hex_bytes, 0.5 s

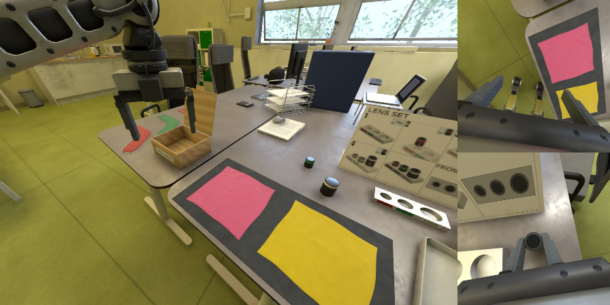R 785 462 276, 32 81 49, 84 0 -55, 31. L -142 162 314, 0 100 0, 96 0 29, 110. Base. Camera 499, 0 58 82, 100 0 0

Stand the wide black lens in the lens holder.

8617DE779800800800CD5800800800800800800000800800800
